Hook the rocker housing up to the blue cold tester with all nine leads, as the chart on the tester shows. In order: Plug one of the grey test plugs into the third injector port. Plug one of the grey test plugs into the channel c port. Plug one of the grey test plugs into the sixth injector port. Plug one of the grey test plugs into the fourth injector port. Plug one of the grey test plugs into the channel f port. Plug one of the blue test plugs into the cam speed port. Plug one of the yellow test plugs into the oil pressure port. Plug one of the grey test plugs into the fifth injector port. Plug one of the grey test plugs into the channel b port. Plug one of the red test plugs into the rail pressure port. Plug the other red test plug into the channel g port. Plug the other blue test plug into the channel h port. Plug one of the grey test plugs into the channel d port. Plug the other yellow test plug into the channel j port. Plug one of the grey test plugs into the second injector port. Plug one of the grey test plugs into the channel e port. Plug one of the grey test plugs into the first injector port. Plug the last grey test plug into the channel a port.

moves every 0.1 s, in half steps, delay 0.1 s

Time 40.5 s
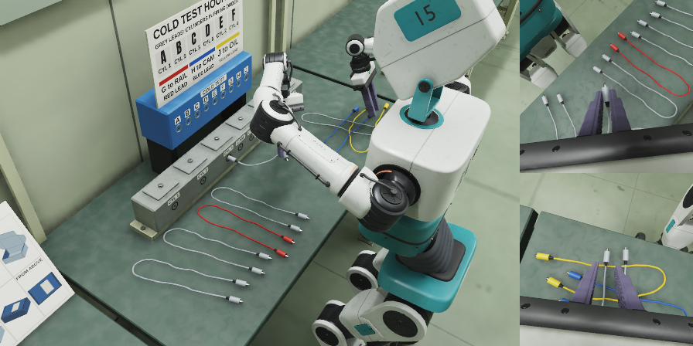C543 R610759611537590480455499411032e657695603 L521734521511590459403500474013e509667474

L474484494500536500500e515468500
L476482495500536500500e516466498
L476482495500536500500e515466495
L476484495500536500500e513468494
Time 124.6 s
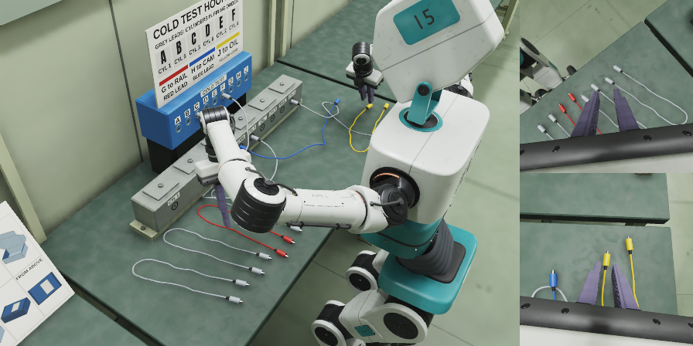C543 R610765641529590531574499433022e662689601 L487729450516593466410500456027e501661402

R515546517e500502500
R512536513
R508524507
R504512501
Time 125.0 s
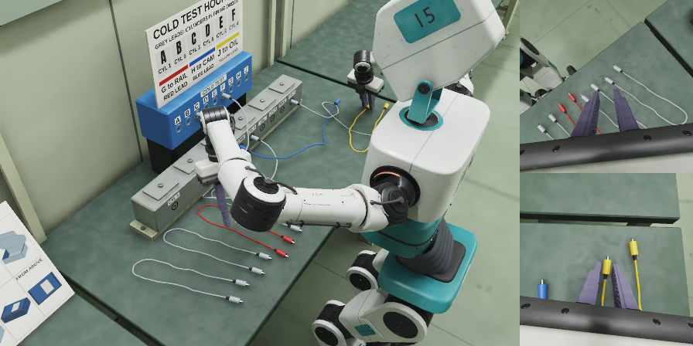C543 R613774644529590531574499433022e662690601 L487729450516593466410500456027e501660402

hold
hold
R500502500500502500478
hold
R499502502500500500500
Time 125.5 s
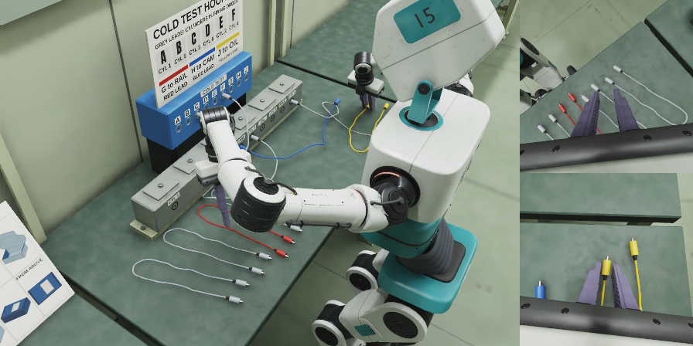C543 R613775644530590531574499432022e662690601 L487729450516593466410500456027e501660402

hold
hold
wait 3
R498478495500498500500
R494454487500494500500
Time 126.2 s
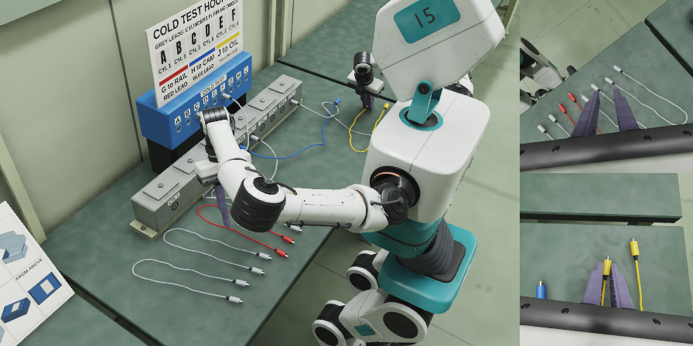C543 R613775644529591531574499433014e662690601 L487729450516593466410500456027e501660402

R481436477501486498500
R470430466501480498500
R457440457501472498500
R449454451500468500500
